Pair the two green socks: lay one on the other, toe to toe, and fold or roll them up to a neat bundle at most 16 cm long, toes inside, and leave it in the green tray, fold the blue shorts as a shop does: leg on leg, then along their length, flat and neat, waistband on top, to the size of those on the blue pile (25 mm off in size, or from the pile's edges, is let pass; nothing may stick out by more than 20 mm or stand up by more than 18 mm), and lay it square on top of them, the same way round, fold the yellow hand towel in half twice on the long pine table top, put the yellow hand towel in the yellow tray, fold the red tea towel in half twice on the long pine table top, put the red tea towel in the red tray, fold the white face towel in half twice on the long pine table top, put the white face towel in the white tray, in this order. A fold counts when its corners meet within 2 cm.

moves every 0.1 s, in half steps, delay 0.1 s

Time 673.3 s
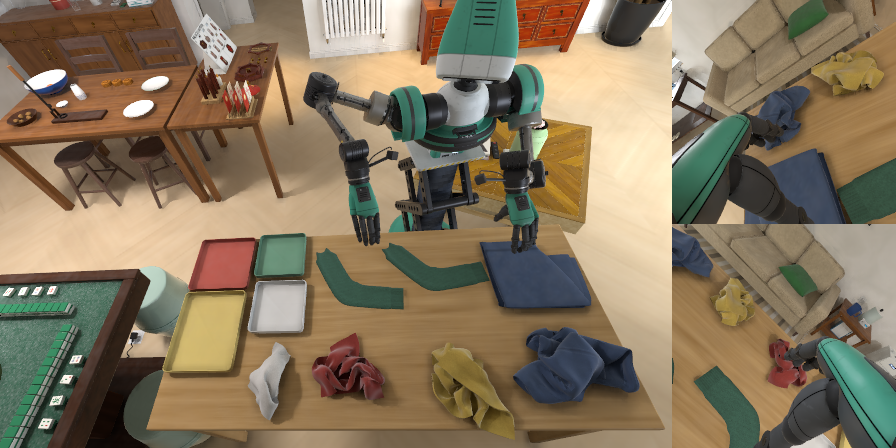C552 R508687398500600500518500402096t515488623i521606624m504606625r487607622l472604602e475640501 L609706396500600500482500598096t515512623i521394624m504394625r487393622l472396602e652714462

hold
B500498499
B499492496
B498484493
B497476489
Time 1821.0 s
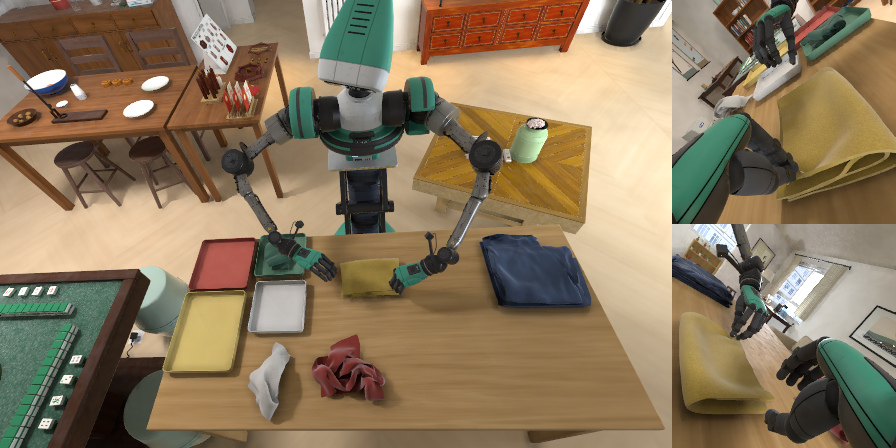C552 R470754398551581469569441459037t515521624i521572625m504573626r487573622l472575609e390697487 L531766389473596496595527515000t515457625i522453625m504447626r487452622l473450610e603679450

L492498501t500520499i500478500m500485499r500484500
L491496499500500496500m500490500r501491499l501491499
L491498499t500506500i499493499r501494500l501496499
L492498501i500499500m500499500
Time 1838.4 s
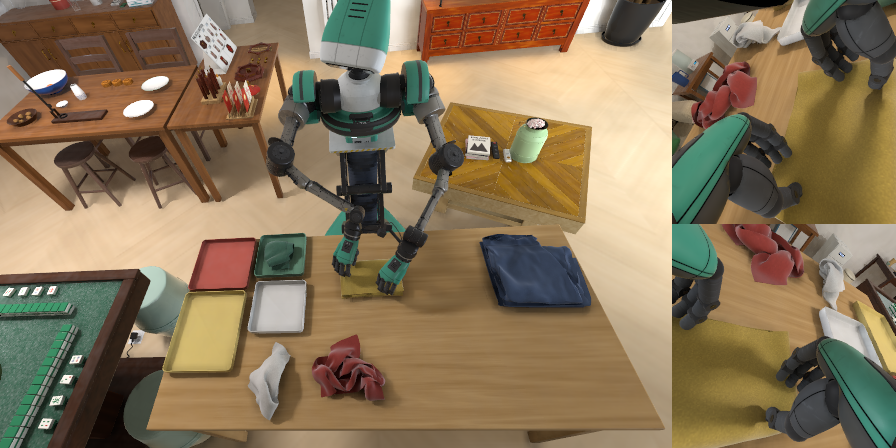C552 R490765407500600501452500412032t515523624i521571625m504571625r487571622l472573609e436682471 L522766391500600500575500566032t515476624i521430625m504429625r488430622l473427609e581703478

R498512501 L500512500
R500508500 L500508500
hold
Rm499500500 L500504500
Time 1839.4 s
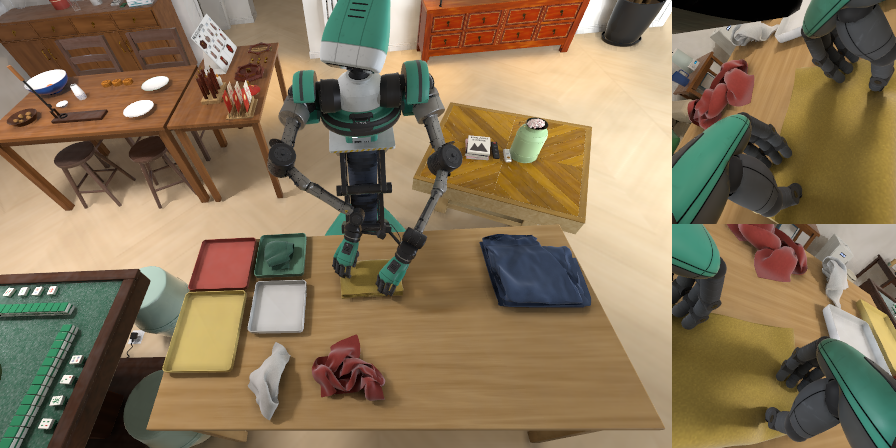C552 R490768407500600500453500412032t515523625i521571625m504570625r487571622l472573609e436684471 L522768392499600500574501567032t514476625i521430626m504430626r488430622l473427609e581704478

R496502500500480500500i500499501e482488503 L507504523502482499500t500501500
R494500500500476500500 L508504533502476499500
R494500500500472500500i500499500m501501500 L508506538502470499500t501502499i501500499
R496502500500468500500t499500500 L506506540502468499500m501500499
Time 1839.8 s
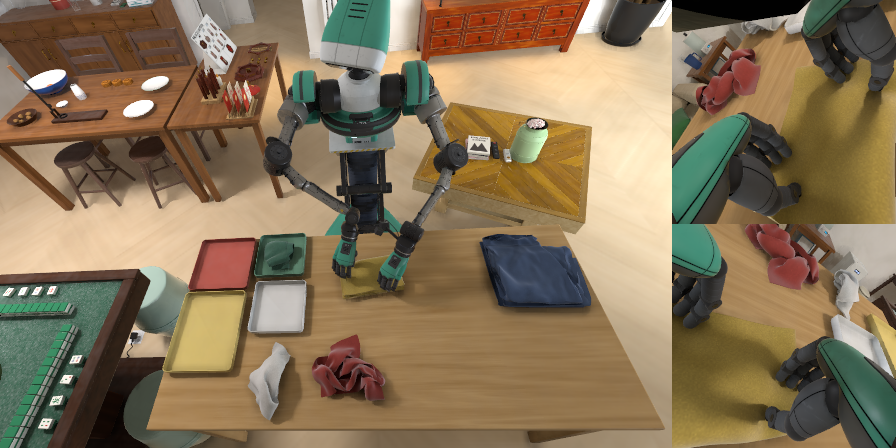C552 R489768408500600500466500406031t516524625i521570626m504570625r487571622l472573609e433682472 L523768397500600500564500577032t514476625i521429626m503429626r488430622l473427609e587706481

R498502501500468500500 L505506543502468499500e534508522
R500500500500468500500m500501500 L505504541502468499500
R500500500499468498500 L505504541502468499500i500499500r500501500l500501500
R502502499499468498500t499500499e482488504 L503504542502468499500t501495500i499502500m500502500r500504500l500505500
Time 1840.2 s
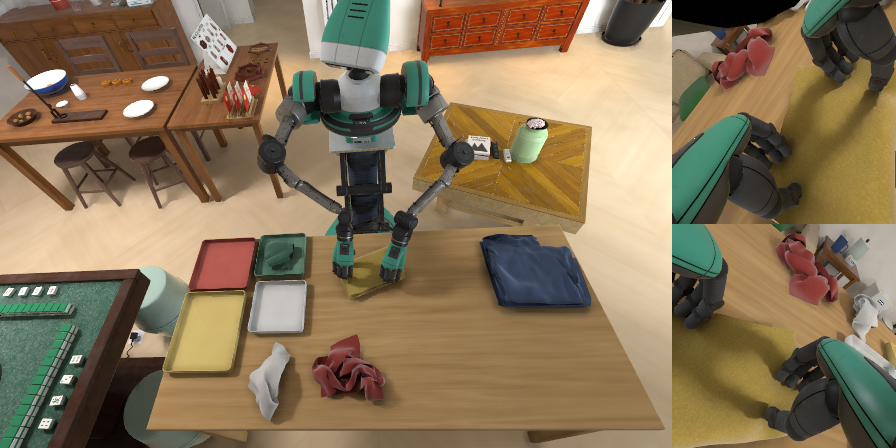C552 R489768407499600500489500401031t515524625i521570625m504570625r487571622l472573609e428680473 L525768405500600500544500590033t515476624i522429625m504429625r488430622l473427609e594708486

R500502500500470500500 L501504542500468500500t501489498i499506499m500503499
R502500499500468500500 L501504542500468500500t502485497i499509499m500505499
R504500500500470500500t498499500m500502501 L500504540502470499500t501490498i500507499r500503500l500502500
R504500500500474500500 L499504537502472499500t500498500i500503500r500503500l500502500
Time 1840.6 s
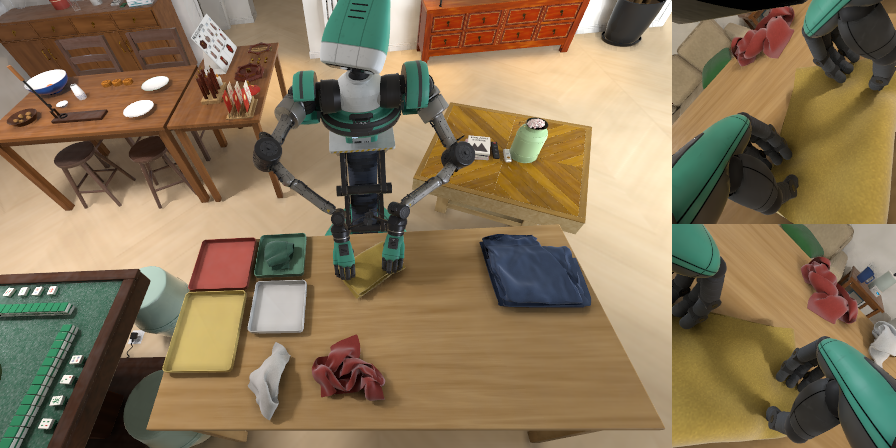C552 R489768407500600500513500401031t515524624i521570625m504570625r487571622l472573609e424678474 L525769413499600499522501597017t516465622i521434624m504432624r488433622l473432609e597712491

R504502500502478499500 L499502530502476499500t500503501r500504500l500503500
R504502499502484499500i500501500 L500502522502484499500t500505502m500502501l500503500
R504500499500490500500t500499501m499501501 L499502513502490499500t500505502r500503500
Lt500505502i500499501
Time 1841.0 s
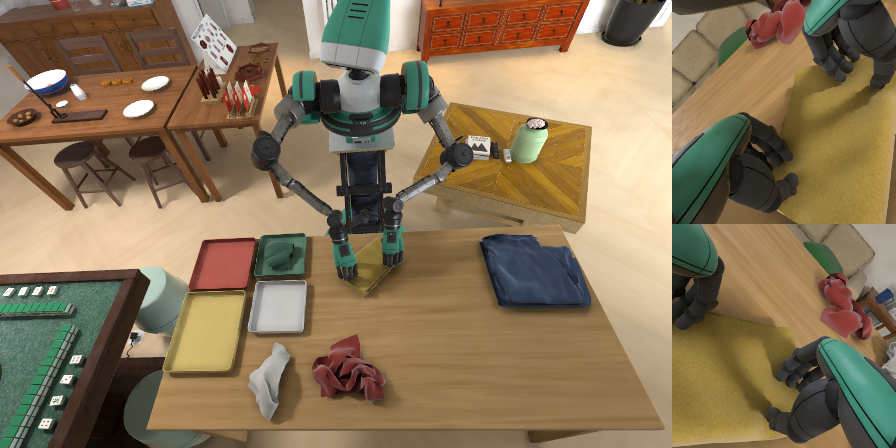C552 R490768407500600500527500404032t514523624i521570625m504571625r487571622l472573609e423677474 L525769419499600500508500600017t516466623i521435625m504434625r488437622l473435609e597715493

Lr500502500l500502500
Rt501500500 L501504502
Rm500501500 Li501500500m500502500r500502499l500502500
hold
R500502500500496500500 L500502504500498500500
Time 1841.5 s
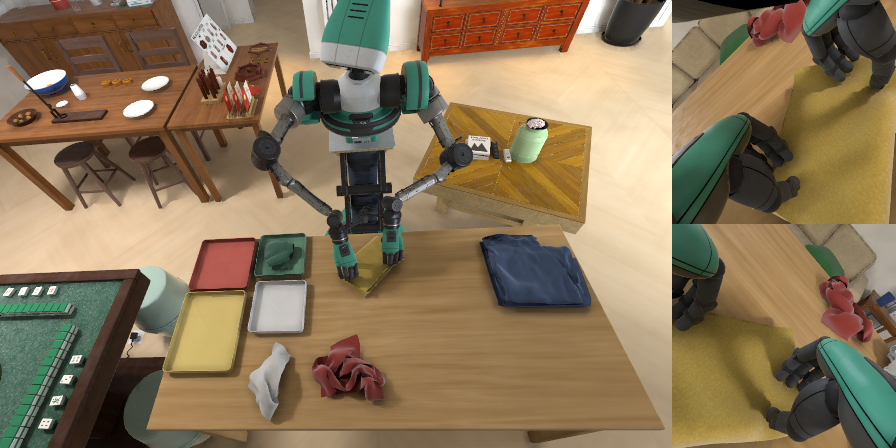C552 R490768407499600500528500404032t514523624i521570625m503571626r487571622l472573609e423677474 L525768419499600500507500600019t516469624i521436625m504435625r488440622l473438609e596715493

R503502501500494500500m501500500 L499502509500494500500t499501500r500501500
R504502500500488500500 L498502518500486500500l500501500
R507502502500482500500 L496504525502480499500
R510500503500474500500e505486496 L497504531502476499500
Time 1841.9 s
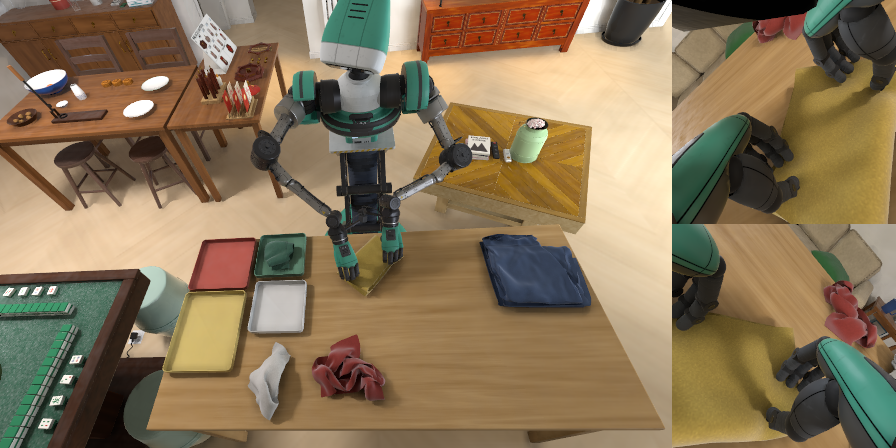C552 R491768407499600500534500406032t515523624i521570625m504570625r487571622l472573609e423677474 L524768421499600499500501600019t515469624i521436625m504435625r488441621l473439609e596716494

R512500504502470499500e509482495 L494502536500472500500
R514500503502470499500t501499501e509484495 L493502539500468500500
R513502506500470500500e507492497 L491504540502468499500e479516506
R513502506500468500500e504500499 L491504540502468499500e476514505
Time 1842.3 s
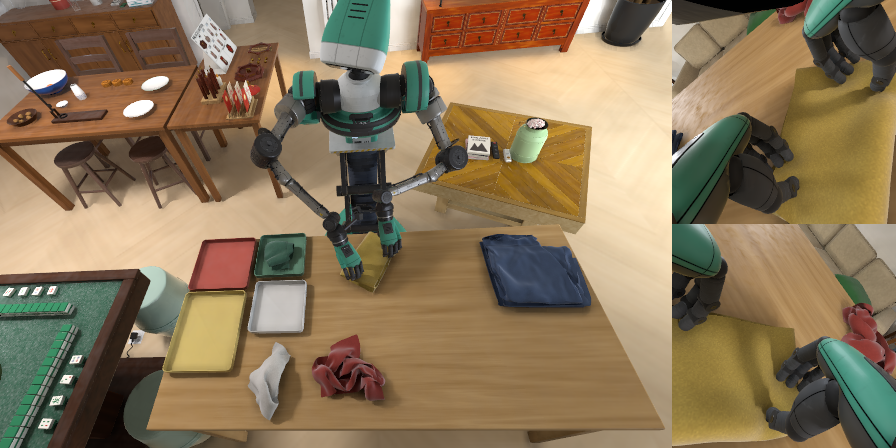C552 R493768408499600500553501415032t515523625i521570625m504570625r487571622l472573609e424674473 L523768428499600499479501598019t515469624i521436625m505435625r488441621l473439609e593719496

R515500505500468500500t501500500e503508501 L489502540502468499500
R517502506500468500500e501516502 L487504539502468499500
R518500508499468498500t501500499 L486502537502468499500
R519502510499468498500m499501500 L486504537502468499500
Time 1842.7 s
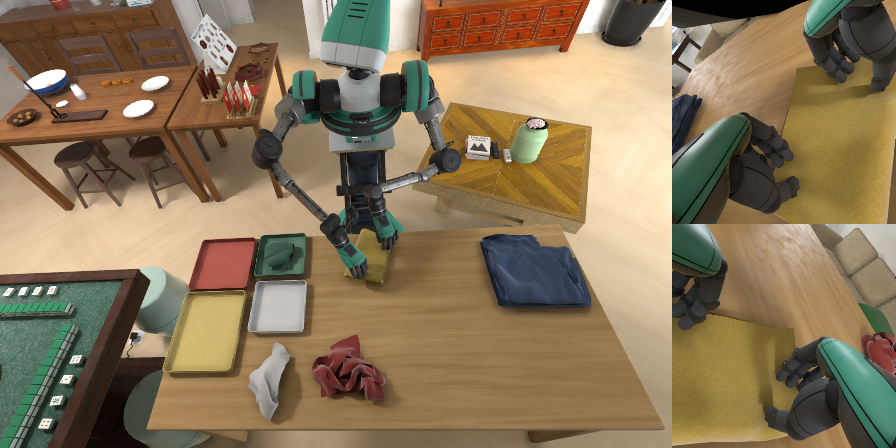C552 R496768410499600500571500430032t515523625i521570625m504570625r487571622l472573609e425675473 L521768436499600500457500590019t515469624i521436625m505435625r488441621l473439609e588722497

R517500511500470500500 L487502535500470500500
R514502510502474499500 L488502532500474500500
R514502508500478500500 L489502528502478499500
R509502507500484500500t499500500 L492504518502484499500
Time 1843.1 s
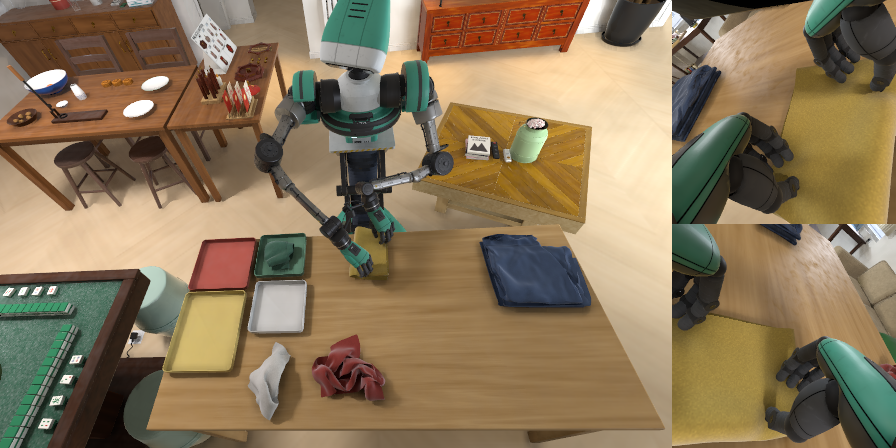C552 R500768411500600500584500446032t516523624i521570625m503570625r487571622l472573609e425680474 L519768443499600499439500580019t515469624i521436625m505435625r488441621l473439609e582726499

R506500504500490500500 L495504510502488499500
Rm501501500
L500502504
L499502503500500500500
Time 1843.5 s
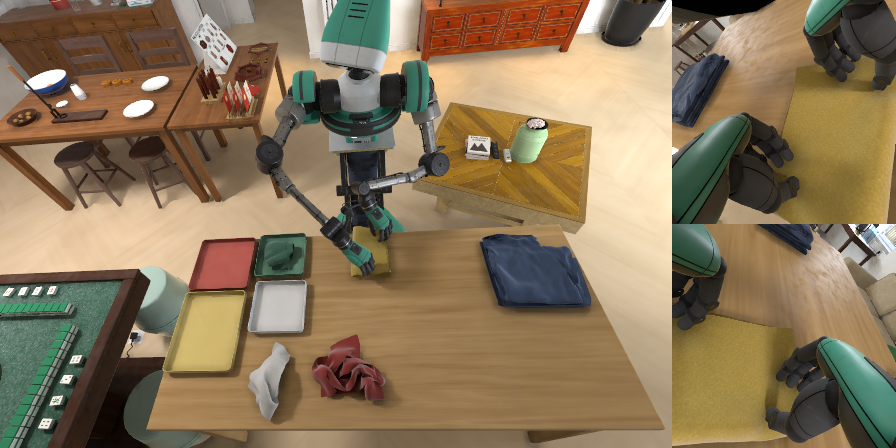C552 R501768412500600500587500451032t515523624i521570625m504571625r487571622l472573609e425682474 L518768444500600500434500575019t515469624i522436625m505435625r488441621l473439609e578728500

hold
R501502502
L501502502
R501502502t500500501 L500502504
R500502506m500500501 L501504508
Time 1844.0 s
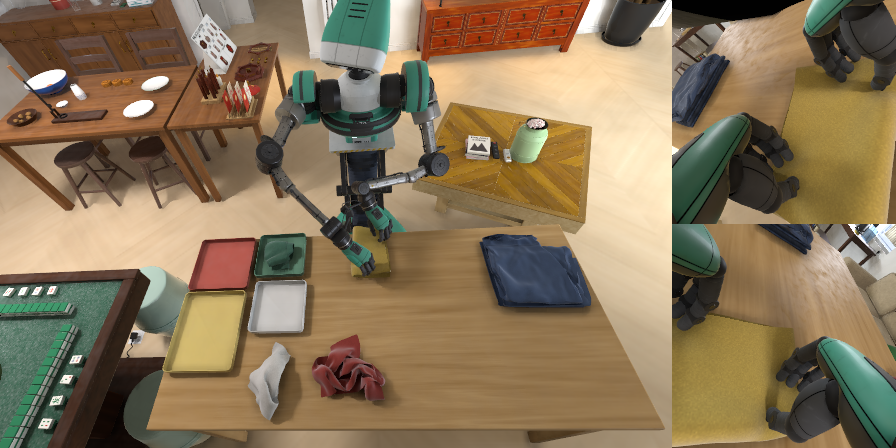C552 R501768412500600500587500451033t515523624i521570625m504571625r487571622l472573609e425682474 L518768445500600500434500575019t515469624i522435625m505435625r488441621l473439609e578728500

R501500508 L500504511
R499500509 L501502508
R498498507 L500500506
R497490503 L502490506
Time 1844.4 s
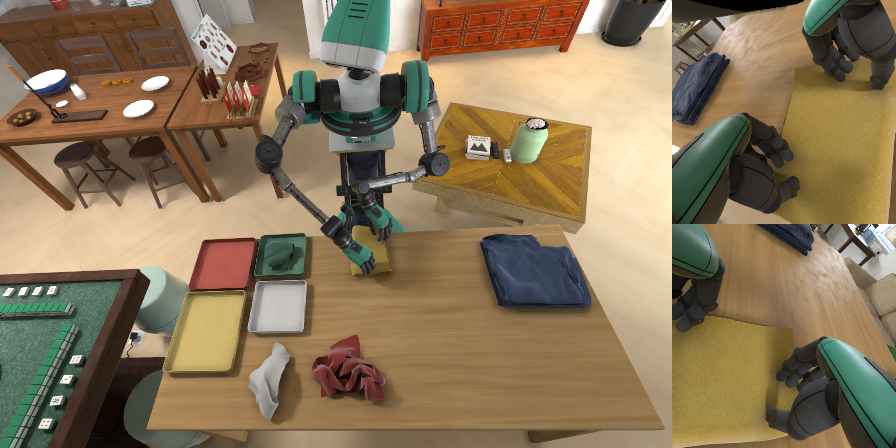C552 R501768413500600500587500451032t515524625i521570625m504571626r487571622l472573609e425681474 L518768446500600499434500575019t515469624i522435625m505435625r488441621l473439609e579728500

R498478501 L503480503500502500500
R497470499500502500500e495476498 L503472501
R500470500 L502470499500502500500i499500500
R500476500t500500499 L500476500t500507500i499495500m500494500r500492500l500489500
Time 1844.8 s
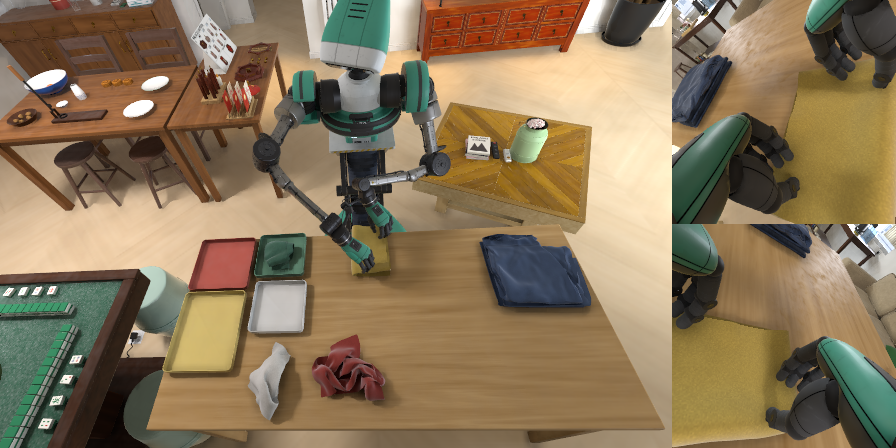C552 R501764414500600500587500451033t515523625i521571625m504571626r487571622l472573609e423678475 L518765447500600500435500576019t515470624i522435625m504436625r488441621l473439609e579728500

R498486501m500500499 L500484500i500494500l499488500
Li500495500r500492500l500491500
Lr500494500l500496500
hold
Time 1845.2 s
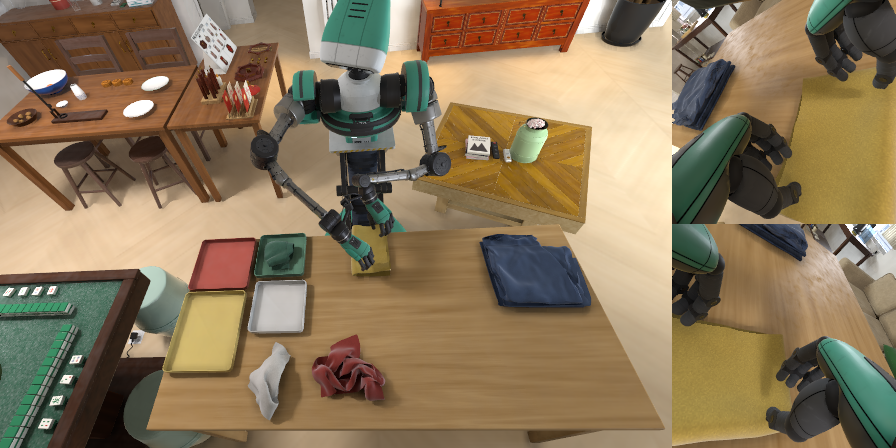C552 R500761414500600500587500451032t515523624i521571625m504571625r487571622l472573609e422676475 L518761447500600500435500576031t515476624i521430625m504431625r488433621l472428609e579727499

R500498500
Lt500500501
hold
R499498503500502500500t500493500i500506500m500506500r500506500l500506500 L501498502500502500500t500506500i500494500m500493500r500494500l500494500
